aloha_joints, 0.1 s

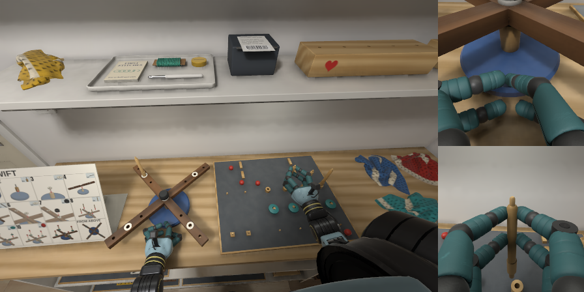R joints -38 12 22 99 7 23 106, 391 -466 146, 97 -25 0, -25 -97 0, 5, tips 19 -9 130, 19 12 131, -19 12 130, -19 -10 130. L joints -21 -3 -19 90 -8 -4 88, 444 42 33, 86 -32 -40, -35 -94 -1, 0, tips 1 -1 132, 19 -13 105, -19 -13 106, -19 13 105. Torso joints 822. Base. Head -24 46. Camera 123 -35 724, 64 -28 -72, -41 -91 0
[-0.374, -0.049, -0.333, 1.573, -0.141, -0.075, 1.534, 0.00, 0.001, -0.001, 0.132, 0.019, -0.013, 0.105, -0.019, -0.013, 0.106, -0.019, 0.013, 0.105, -0.661, 0.205, 0.388, 1.735, 0.115, 0.400, 1.857, 0.04, 0.019, -0.009, 0.130, 0.019, 0.012, 0.131, -0.019, 0.012, 0.130, -0.019, -0.010, 0.130, 0.822, 0.000, 0.000, 0.000, -0.420, 0.799]

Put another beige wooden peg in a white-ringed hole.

[-0.373, -0.049, -0.332, 1.568, -0.141, -0.080, 1.535, 0.00, -0.002, 0.003, 0.132, 0.019, -0.013, 0.105, -0.019, -0.013, 0.106, -0.019, 0.013, 0.106, -0.666, 0.164, 0.338, 1.858, 0.094, 0.320, 1.813, 0.00, 0.019, 0.011, 0.119, 0.019, -0.020, 0.111, -0.019, -0.016, 0.114, -0.019, 0.020, 0.112, 0.822, 0.000, 0.000, 0.000, -0.419, 0.799]
